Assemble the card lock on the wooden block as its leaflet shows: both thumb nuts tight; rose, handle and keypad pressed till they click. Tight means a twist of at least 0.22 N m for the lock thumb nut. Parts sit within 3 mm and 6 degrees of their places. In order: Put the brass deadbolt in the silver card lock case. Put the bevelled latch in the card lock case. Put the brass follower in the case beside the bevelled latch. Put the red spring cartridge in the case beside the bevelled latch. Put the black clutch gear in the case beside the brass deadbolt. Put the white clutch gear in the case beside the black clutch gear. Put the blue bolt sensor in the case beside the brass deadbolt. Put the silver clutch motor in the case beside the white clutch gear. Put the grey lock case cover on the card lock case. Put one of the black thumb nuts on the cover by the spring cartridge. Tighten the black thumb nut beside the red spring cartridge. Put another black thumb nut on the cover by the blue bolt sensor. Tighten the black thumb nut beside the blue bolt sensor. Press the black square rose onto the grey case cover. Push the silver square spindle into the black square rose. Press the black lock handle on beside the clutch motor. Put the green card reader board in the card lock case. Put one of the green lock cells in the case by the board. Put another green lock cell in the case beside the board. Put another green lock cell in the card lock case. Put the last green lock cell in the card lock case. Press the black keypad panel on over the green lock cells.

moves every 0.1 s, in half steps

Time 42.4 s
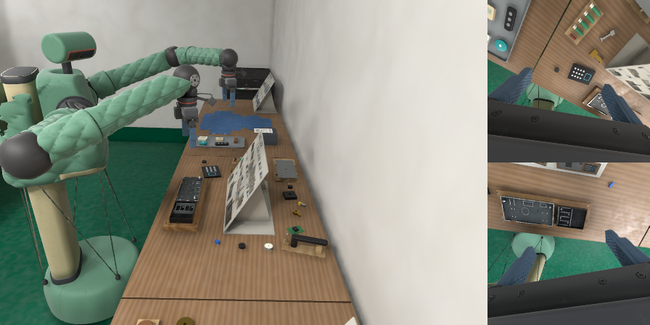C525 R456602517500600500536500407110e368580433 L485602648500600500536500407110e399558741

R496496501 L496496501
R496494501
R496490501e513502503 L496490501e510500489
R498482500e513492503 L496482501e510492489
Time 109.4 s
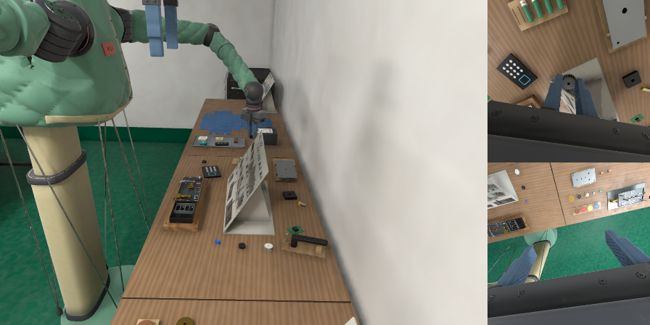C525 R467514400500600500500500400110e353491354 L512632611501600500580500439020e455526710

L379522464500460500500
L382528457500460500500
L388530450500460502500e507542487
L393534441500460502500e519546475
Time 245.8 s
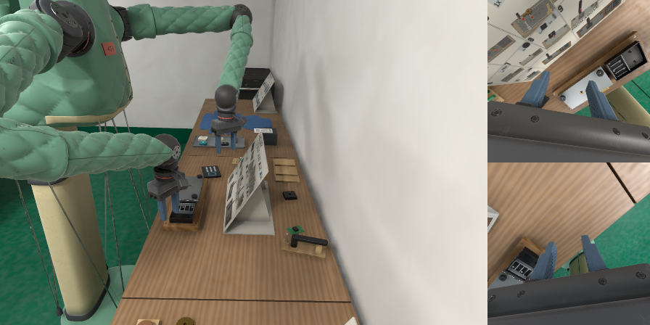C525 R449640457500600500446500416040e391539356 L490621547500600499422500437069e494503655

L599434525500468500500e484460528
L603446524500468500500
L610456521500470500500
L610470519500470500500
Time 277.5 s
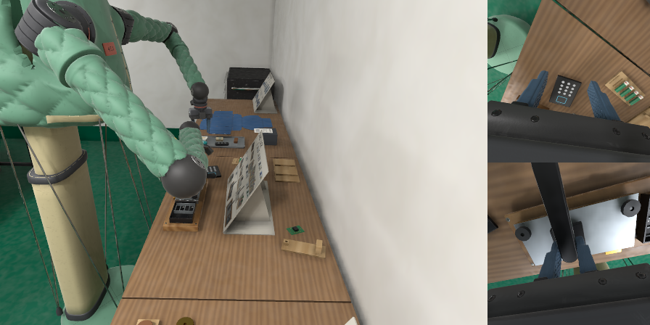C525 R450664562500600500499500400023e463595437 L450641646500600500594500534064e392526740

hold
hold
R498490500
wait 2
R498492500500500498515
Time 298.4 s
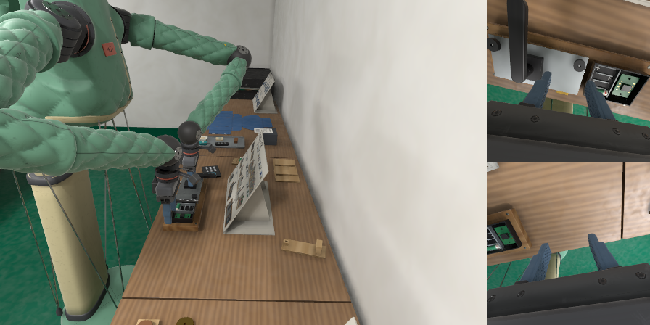C525 R449641457500600500500500400060e396534356 L455654543500600509498509400054e495545640

L551474604498504500500
L549480603
L545486606498502500500
L544494610498504500500e458454600
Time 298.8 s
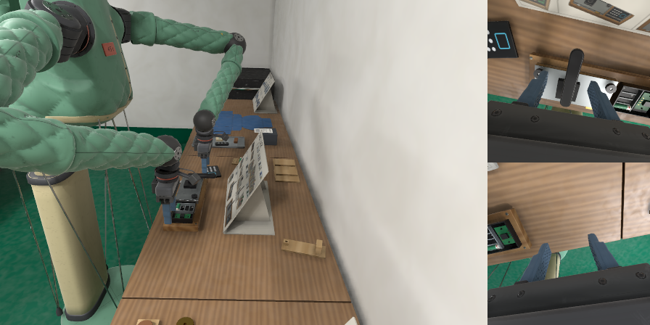C525 R449641457500600500500500400060e396533356 L466651566500600507496507400064e489533665

L544504610498504500500e455458593
L542512610498502500500e451470586
L543518612498502500500e447474585
L545522604498502500500e439496586
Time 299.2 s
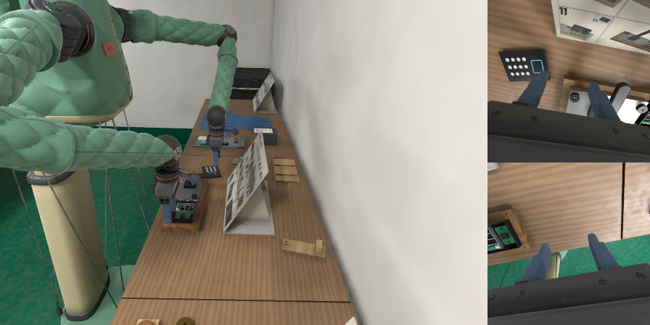C525 R449641457500600500500500400060e396533356 L475654587500600505494505400064e477525686

L550526601498504500500e414540597
L554526600498504500500e400564597
L557528603498502500500e421538570
L561528597496502499500
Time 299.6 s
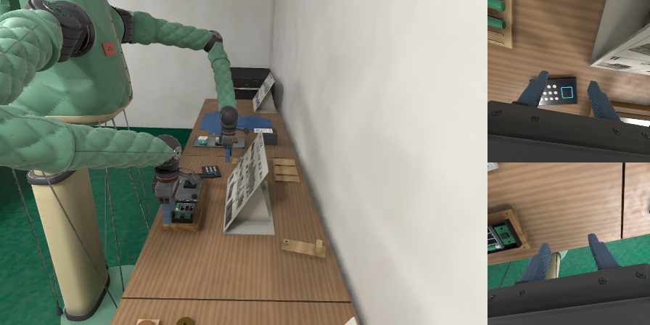C525 R449640457500600500500500400060e395533356 L490660611500600503491503400064e458533707

L565528594
L568530592498502500500
L570530591498504500500
L567530586498504500500
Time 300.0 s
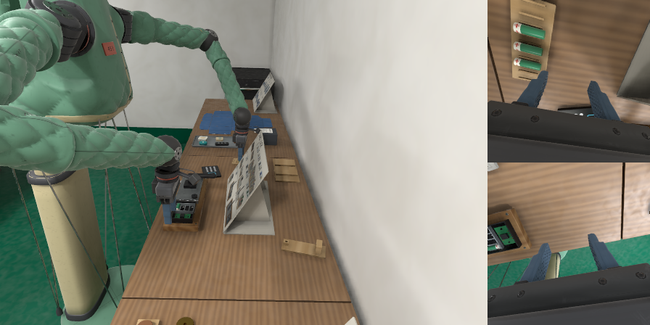C525 R449641457500600500500500400060e396533356 L505668631499600501489501401064e452532712

L563532586498502500500e503508496
L557532576e510506492
L544528557
L531520539
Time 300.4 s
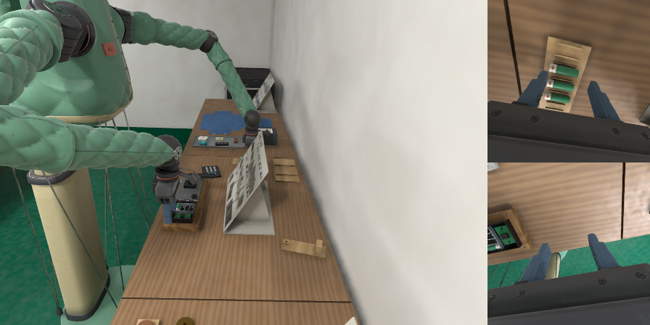C525 R449641457500600500500500400060e395533356 L517675645499600500488500401064e451534712

L516510521500500498500
hold
hold
hold
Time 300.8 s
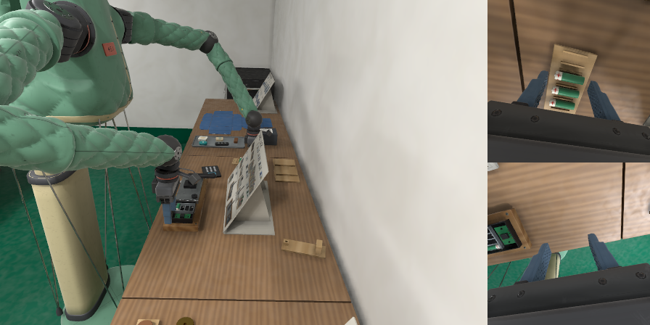C525 R449641457500600500500500400060e395533356 L518676647500600500488500401064e451534712

hold
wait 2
L500498500
hold
hold
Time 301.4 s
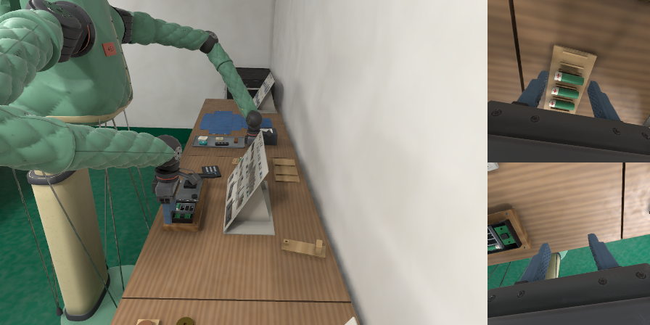C525 R449641457500600500500500400060e395533356 L519676647500600500488500401064e452534712

hold
L494508499500502500500
L492516498500504500500
L494514499
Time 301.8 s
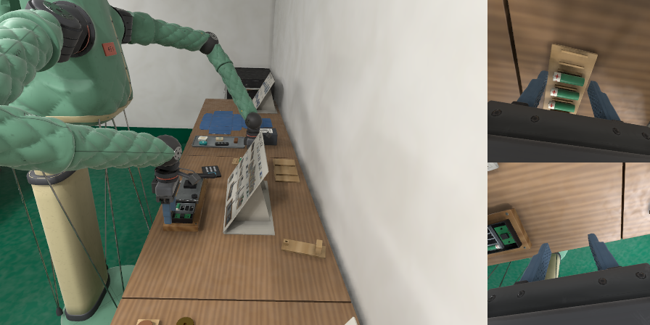C525 R449641457500600500500500400060e395533356 L518678647500600500487500401064e452536711

hold
hold
L496498501500500500460
L496498501500500500460
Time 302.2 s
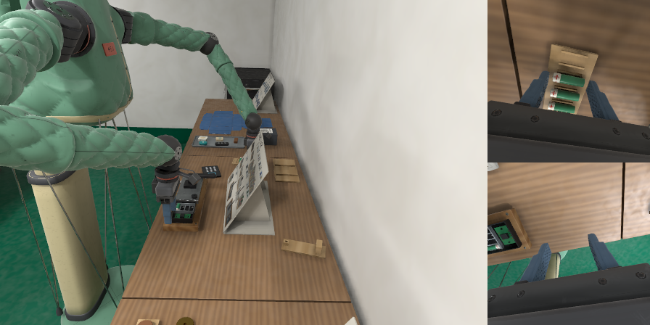C525 R449641457500600500500500400060e395533356 L518679647500600500486500401050e452536711

L498498500500500500460
L498498500498500500490
L498498502498500500490
L498498502500500500490
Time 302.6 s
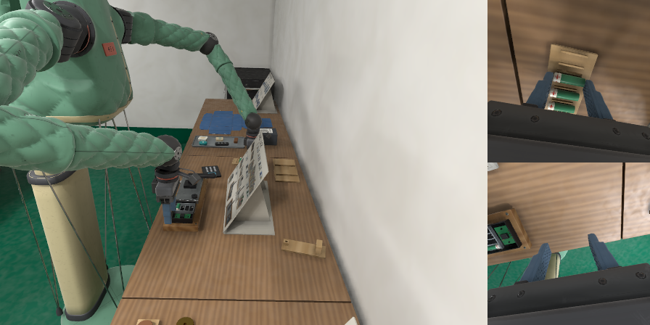C525 R449641457500600500500500400060e395533356 L518679647500600499486499401049e452536711

hold
hold
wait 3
L498484502
L494470497
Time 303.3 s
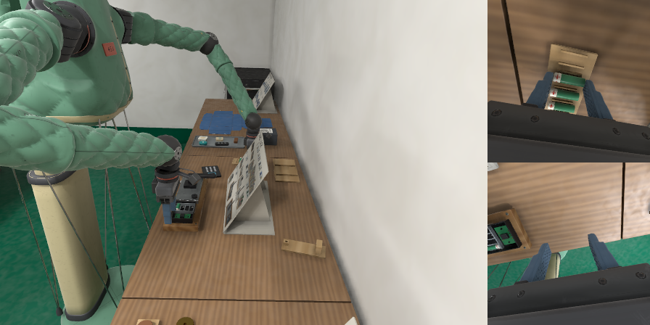C525 R449641457500600500500500400060e395533356 L518678647500600500486500401049e452536712

L483454480
L467446461
L449444437502500500500e509482496
L438448419504498501500e519486487
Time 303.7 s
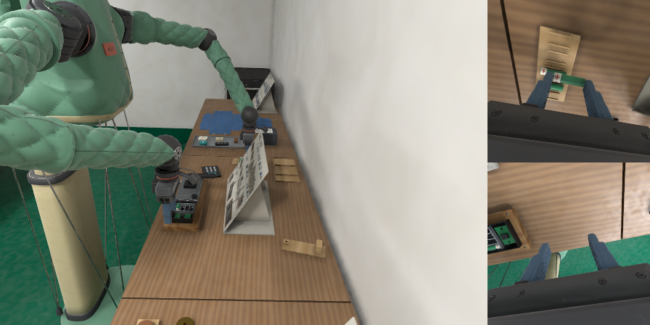C525 R449641457500600500500500400060e395533356 L511667638500600500487500401049e450531714

L436454410506496499500e526494481
L436460408506496499500e534498474
L439460407504496501500
L439462403504496501500
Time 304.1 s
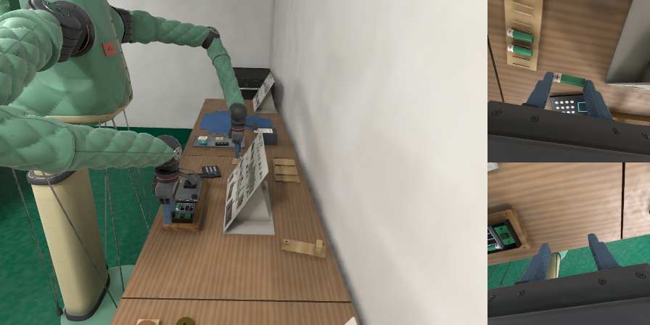C525 R449641457500600500500500400060e395533356 L497658618501600504490505401049e455529710

L440466399506496501500
L444468400506496501500
L449472396504496499500e567514427
L451476395504496499500
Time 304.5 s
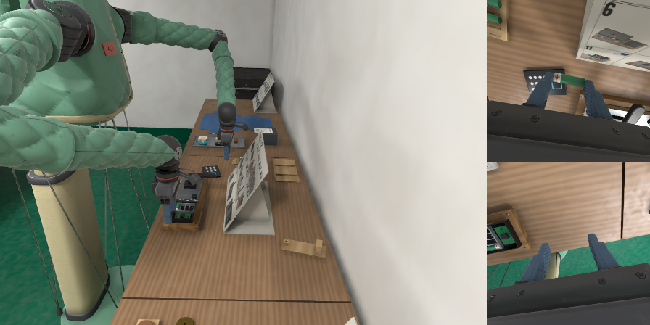C525 R449641457500600500500500400060e395533356 L485651596501600509493509401049e467532698

L453478393506498501500
L455482394506498501500
L456488392504496499500
L454492389504496499500
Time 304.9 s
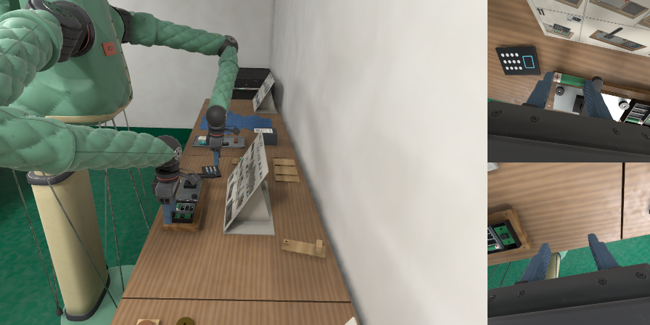C525 R449641457500600500500500400060e396533356 L475648572501599513495513401049e481539678

L455500396504496501500e555534384
L452506393504496501500e550538377
L447516396504496499500e538550377
L444524402504498499500e527556381
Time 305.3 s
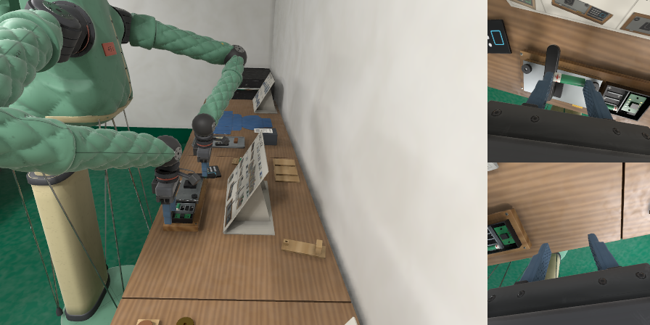C525 R449641457500600500500500400060e396533356 L465650548500599517498517402049e491547652

L443532405504498501500e517562383
L438540409502498500500
L442546422
L448548433
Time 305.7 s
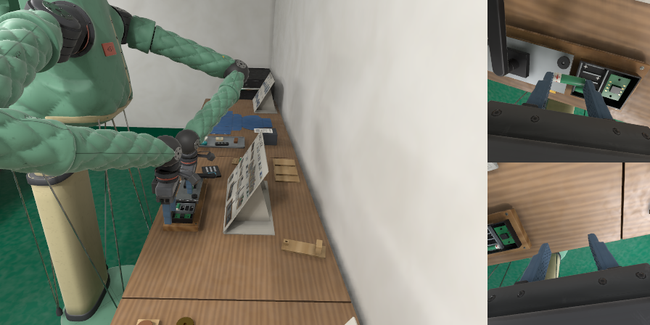C525 R449641457500600500500500400060e396533356 L452659528500598520500520402049e492561629

L459542451
L470532468500500500500
L487516485
L494504497
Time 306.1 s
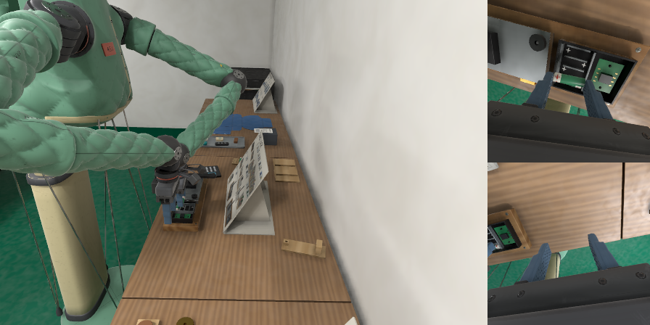C525 R449641457500600500500500400060e396534356 L446666520500598520500520402049e490569619

hold
hold
hold
hold
L497496504
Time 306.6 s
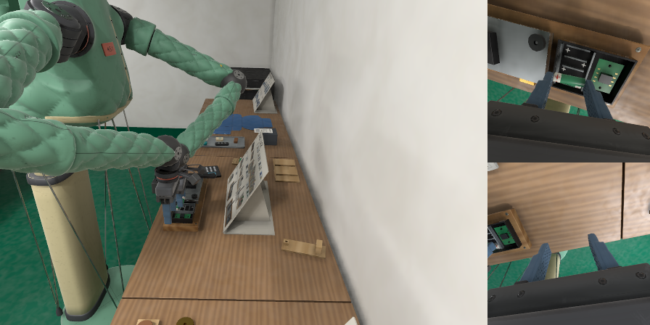C525 R449641457500600500500500400060e396534356 L446666520500598520500520402049e490569619

hold
hold
hold
L499506504
L499514504
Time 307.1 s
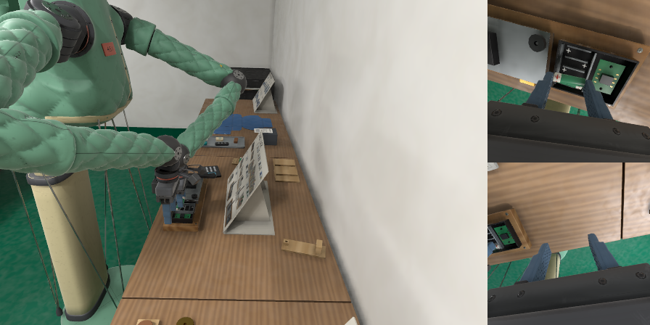C525 R449641457500600500500500400060e396534356 L446667521500598520500520402049e490569619

L498516502
L498514502
L498512502
L498512502
